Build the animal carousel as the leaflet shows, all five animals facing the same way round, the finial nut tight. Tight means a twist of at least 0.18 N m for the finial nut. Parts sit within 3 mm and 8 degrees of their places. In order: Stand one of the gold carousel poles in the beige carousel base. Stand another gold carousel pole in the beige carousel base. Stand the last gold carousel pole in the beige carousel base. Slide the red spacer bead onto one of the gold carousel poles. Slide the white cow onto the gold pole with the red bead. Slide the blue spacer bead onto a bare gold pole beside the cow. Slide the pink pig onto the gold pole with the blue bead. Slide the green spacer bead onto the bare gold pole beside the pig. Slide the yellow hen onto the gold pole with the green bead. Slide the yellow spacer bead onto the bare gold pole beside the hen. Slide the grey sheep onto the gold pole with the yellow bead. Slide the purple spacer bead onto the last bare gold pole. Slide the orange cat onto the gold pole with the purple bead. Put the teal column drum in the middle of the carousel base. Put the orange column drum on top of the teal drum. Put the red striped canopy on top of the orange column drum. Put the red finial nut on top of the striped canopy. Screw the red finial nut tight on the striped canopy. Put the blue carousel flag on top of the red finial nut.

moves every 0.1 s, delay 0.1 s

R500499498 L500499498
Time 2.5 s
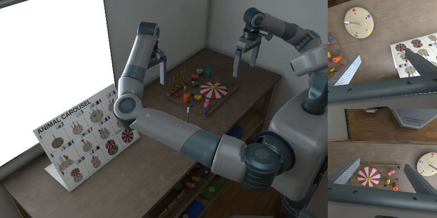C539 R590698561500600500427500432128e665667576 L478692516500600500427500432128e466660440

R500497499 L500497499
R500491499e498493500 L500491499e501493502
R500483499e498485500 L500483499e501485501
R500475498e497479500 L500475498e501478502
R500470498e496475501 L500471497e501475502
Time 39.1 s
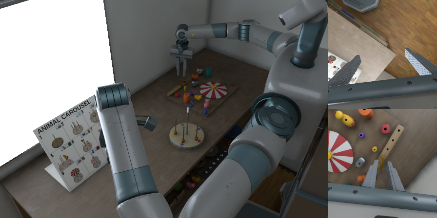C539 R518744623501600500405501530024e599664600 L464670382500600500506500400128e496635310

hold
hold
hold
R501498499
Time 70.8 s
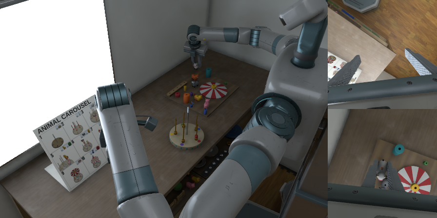C539 R540738638512594533594501465025e617671601 L464670382500600500506500400128e496635310

R466479433499457500500
R467479433499457500500
R470480431499456500500e494494501
R473481430499456500500e493494501
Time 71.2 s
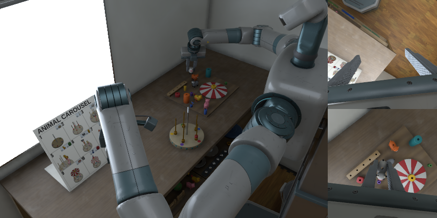C539 R528730614494594535598500518025e617670601 L464670382500600500506500400128e496635310

R476481428499455500500e492494501
R481482427499454499500
R485482426499454499500
R490481425499454500500
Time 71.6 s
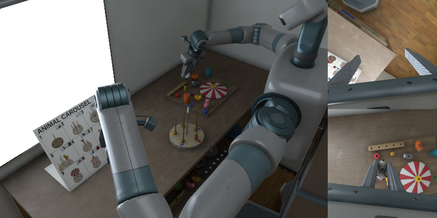C539 R520724589477594526574499567025e614668602 L464670382500600500506500400128e496635310

R494480424499455500500
R499479423499455500500
R504479423499455499500
R509478425499455499500e481490500
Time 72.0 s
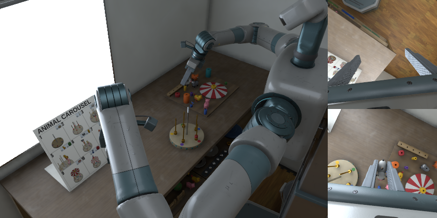C539 R518717562467594511527499596025e609667602 L464670382500600500506500400128e496635310

R513479426499456499500
R516479426499456500500
R518481425498456500500
R518488423499456499500
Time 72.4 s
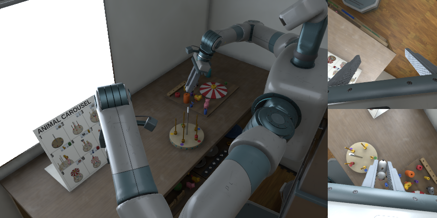C539 R523709535467594492473499596025e601664601 L464670382500600500506500400128e496635310

R518498425499458499500
R515521436499464499500
R512542452499472500500e480532484
R509553471499483500500e497536488
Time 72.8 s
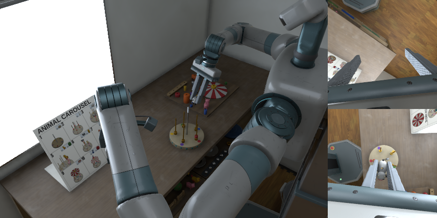C539 R528712511476594477431500572025e587670595 L464671382500600500506500400128e496635310

R506552486499492500500
R504541495
R503528499
R502515500
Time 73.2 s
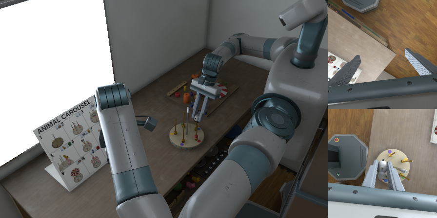C539 R530729505479594474424501564025e590680593 L464670382500600500506500400128e496635310

hold
hold
hold
hold
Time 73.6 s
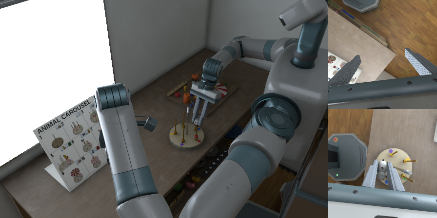C539 R530732505478594474424500565025e591681592 L464670382500600500506500400128e496635310

R501500500
R500501500500501500500
R500503500500502500500
R500504501
R501504501
R502504501
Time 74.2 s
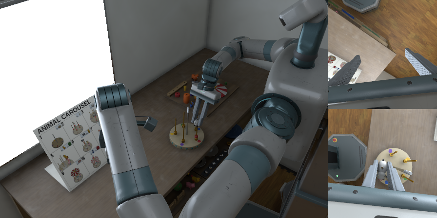C539 R529733505478594474425500566025e591682592 L464670382500600500506500400128e496635310

R502504500
R501504500
R501503500
hold
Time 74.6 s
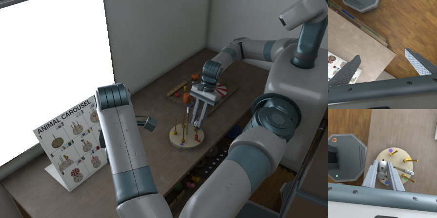C539 R529735505478594474425500566025e592683592 L464670382500600500506500400128e496635310

hold
hold
R501511501
R501523501
R501533501
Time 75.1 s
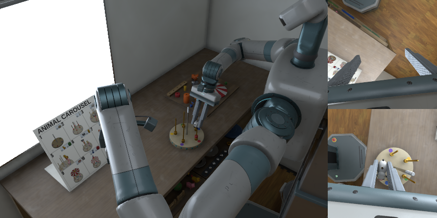C539 R529737505478594474425500566025e593685591 L464670382500600500506500400128e496635310

R500535500
R501532500
R501526500
R501515500
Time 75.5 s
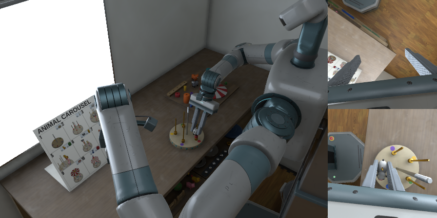C539 R529750505478594474425501566025e596692589 L464670382500600500506500400128e496635310

R501506500500500501514
R501501500500500501512
R501500500500500500500e498497501
hold
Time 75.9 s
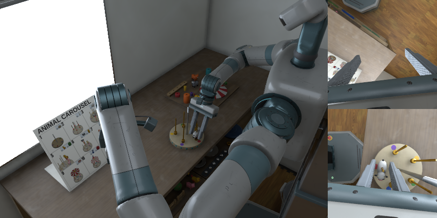C539 R529752505478594474425500566037e597692589 L464670382500600500506500400128e496635310

R501497501
R501487501
R501474501
R501455501
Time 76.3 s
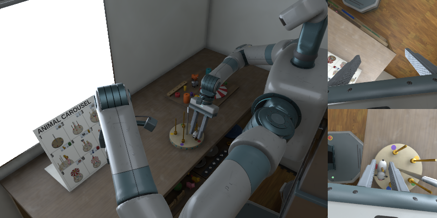C539 R529750505478594474425500566037e596690590 L464670382500600500506500400128e496635310

R503442504
R507440516500499500500
R513451531500497500500e521458523
R520478549500496500500
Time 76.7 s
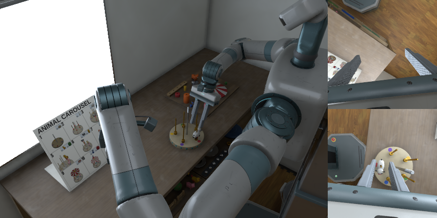C539 R530731508478594475424500566037e596678595 L464671382500600500506500400128e496635310

R525503560500495500503
R527520566500494500500
R526525568500494500493
R525525569500495500500
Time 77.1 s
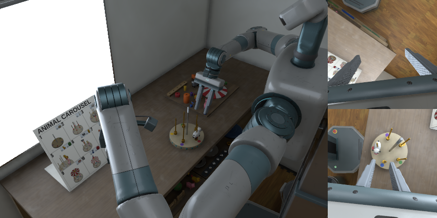C539 R538732530479594473420500560039e621670602 L464670382500600500506500400128e496635310

R525524567500495500500
R522523559500495500500
R518524547
R511523530501498500500
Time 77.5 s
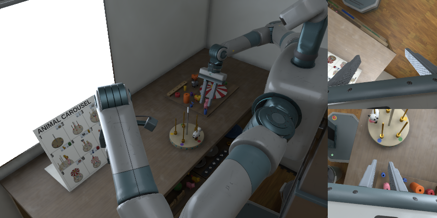C539 R546741553481594471417500555033e639665602 L464670382500600500506500400128e496635310

R505521516501499500503
R502513505
R501506501
R501501500501500500496
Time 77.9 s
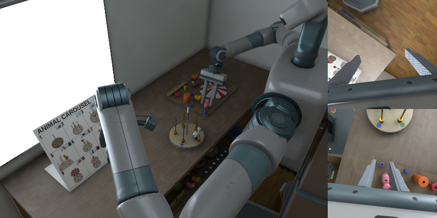C539 R548747558482594471416500554036e640666601 L464670382500600500506500400128e496635310

hold
hold
hold
hold
R500506499e497500501
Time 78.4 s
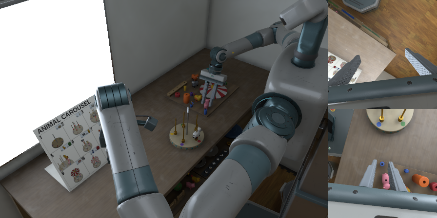C539 R548748559482594472416500554032e640666601 L464670382500600500506500400128e496635310

R500514499
R500523500
R500526501
R500524500
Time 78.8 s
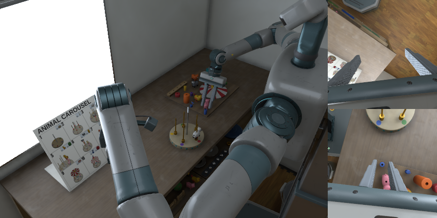C539 R548753558482594472416500554032e639668601 L464670382500600500506500400128e496635310

R500518499
R500509499500500501500
R501503500500500501476
R501500500
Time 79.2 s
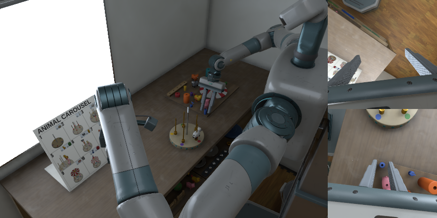C539 R548759558482594471416500554032e638670600 L464670382500600500506500400128e496635310

hold
hold
R501498500
R500489498
R497478495500499500500
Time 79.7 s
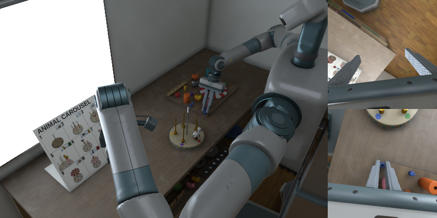C539 R548759558481594471416500554015e638670600 L464670382500600500506500400128e496635310

R491467482500496500500
R485460468500493500500
R481456455500490500500
R479454448500489499500e453502503
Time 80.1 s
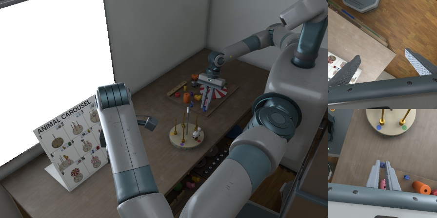C539 R544747551483594471413499549015e632669601 L464670382500600500506500400128e496635310

R480454447499489499500e448499502
R480455449499489500500
R482461454499490500500
R485470461500491500500
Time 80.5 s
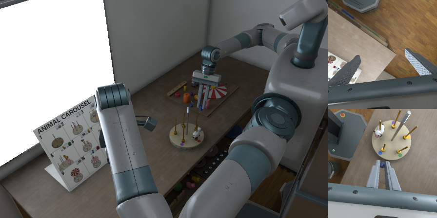C539 R536731532487594468407500537015e613669601 L464670382500600500506500400128e496635310

R490487474500494500500
R494501486
R499507495
hold
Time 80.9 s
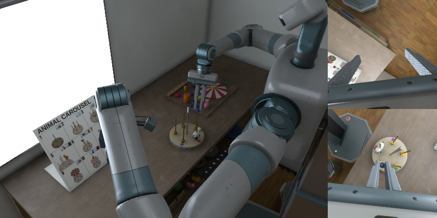C539 R532727523490594468405500530015e604670600 L464670382500600500506500400128e496635310

hold
R501500500
hold
hold
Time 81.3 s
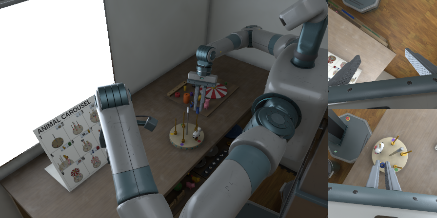C539 R532728523490594468405500530015e604671600 L464670382500600500506500400128e496635310

R501499500
R501500500
R500502499
R500504498
R500505498
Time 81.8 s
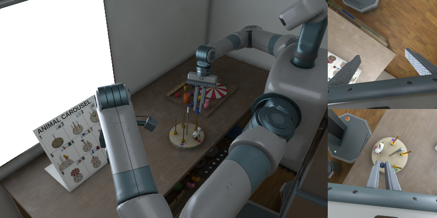C539 R532729523490594468405500530015e604671600 L464670382500600500506500400128e496635310

R501506499
R501506500
R502506501
R502506501
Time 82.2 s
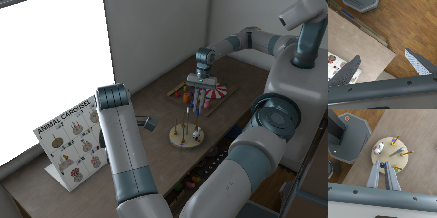C539 R532731523489594468405500530015e604672599 L464670382500600500506500400128e496635310

R502505500
hold
hold
hold
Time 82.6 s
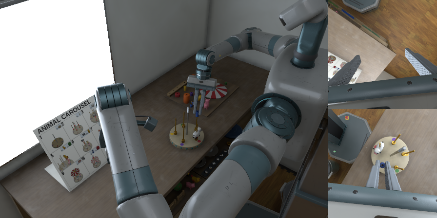C539 R532733523490594468405500530015e604673599 L464670382500600500506500400128e496635310

R500508500
R500518500
R501528500
R502532500
R502534500
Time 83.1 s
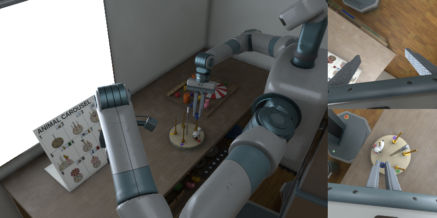C539 R532740523490594468405500530015e605677598 L464670382500600500506500400128e496635310

R502534500e504513496
R502528500
R501520500
R501511500
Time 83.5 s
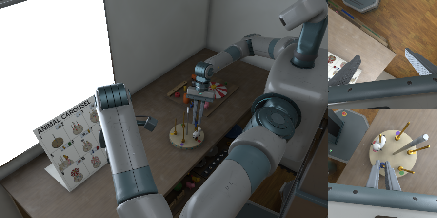C539 R532751523490594468405500530015e606682596 L464670382500600500506500400128e496635310

R501505500500500500515
R501501500500500500512
hold
hold
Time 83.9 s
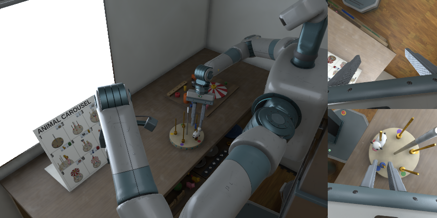C539 R532753523490594468405500530027e606682596 L464670382500600500506500400128e496635310

R501497501
R502490505
R505483511
R511484528500501500500
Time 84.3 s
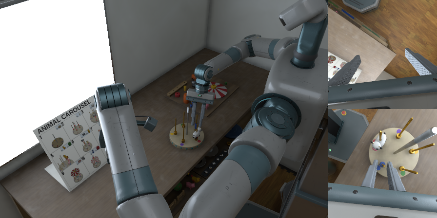C539 R532751524490594468405500530027e608681597 L464670382500600500506500400128e496635310

R518490545500501500505
R523496561500502500500
R526498567500502500504
R527498568
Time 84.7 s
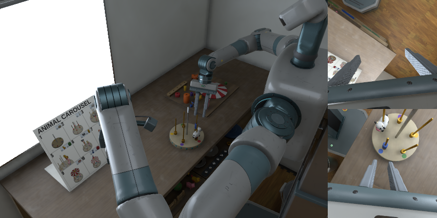C539 R539748543489594468405500532036e623673601 L464670382500600500506500400128e496635310

R527498565500501500506
R523498557500501500500
R519498548
R515499536500501500500
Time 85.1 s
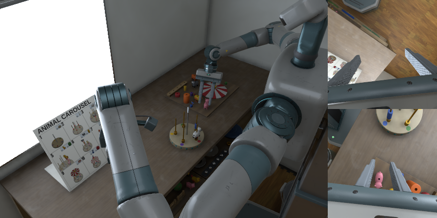C539 R548748565489594467406500533042e637666602 L464670382500600500506500400128e496635310

R512499525
R507499513
R503499505501500500504
hold
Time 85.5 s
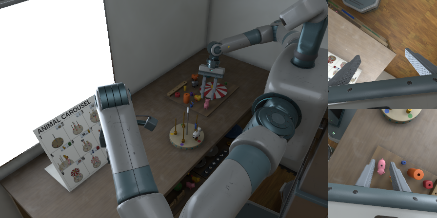C539 R550747571488594467406500534046e641664602 L464670382500600500506500400128e496635310

R501499500501500500497
hold
hold
hold
R501507500e496499501
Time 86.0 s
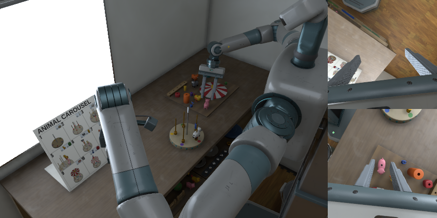C539 R551747572488594468406500534043e641664602 L464670382500600500506500400128e496635310

R501516500e495503500
R501524500
R501527499
R502525500
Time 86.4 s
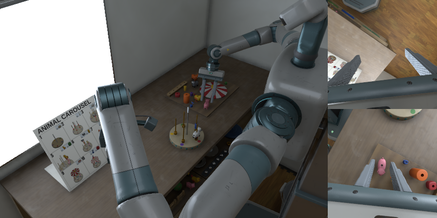C539 R551755572489594468406500534043e639666601 L464670382500600500506500400128e496635310

R501519500
R501510500
R500504499500500500473
R501500500
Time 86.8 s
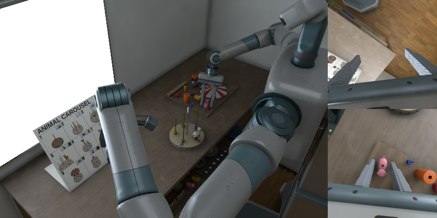C539 R551760572488594468406500534042e638668601 L464670382500600500506500400128e496635310

hold
R501499500
R501497499
R500489498
R497479493500497500500
